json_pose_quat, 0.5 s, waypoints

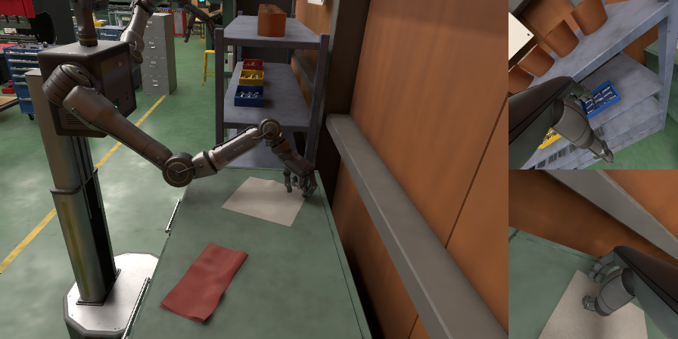R 843 -278 1098, 1 -1 -100, 93 -36 1, 38, tips 18 28 148, 29 84 149, 8 84 149, -12 48 79, -25 46 71. L 399 409 1497, 0 0 -100, -100 0 0, 114, tips 18 13 147, 25 -124 148, 5 -125 149, -15 -125 145, -33 -123 122. Camera 681 -1287 1707, 0 88 -47, 100 2 5
{"right": {"position": [0.843, -0.278, 1.098], "rotation": [0.005, 0.824, 0.567, 0.001], "gripper": 0.038, "thumb": [0.018, 0.028, 0.148], "index": [0.029, 0.084, 0.149], "middle": [0.008, 0.084, 0.149], "ring": [-0.012, 0.048, 0.079], "little": [-0.025, 0.046, 0.071]}, "left": {"position": [0.399, 0.409, 1.497], "rotation": [0.001, 0.706, -0.708, 0.000], "gripper": 0.114, "thumb": [0.018, 0.013, 0.147], "index": [0.025, -0.124, 0.148], "middle": [0.005, -0.125, 0.149], "ring": [-0.015, -0.125, 0.145], "little": [-0.033, -0.123, 0.122]}}

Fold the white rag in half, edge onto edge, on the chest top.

{"right": {"position": [0.835, -0.283, 1.092], "rotation": [0.002, 0.781, 0.624, 0.000], "gripper": 0.040, "thumb": [0.018, 0.027, 0.148], "index": [0.028, 0.084, 0.149], "middle": [0.007, 0.085, 0.149], "little": [-0.026, 0.047, 0.071]}, "left": {"position": [0.400, 0.409, 1.497], "rotation": [0.000, 0.706, -0.708, 0.000]}}
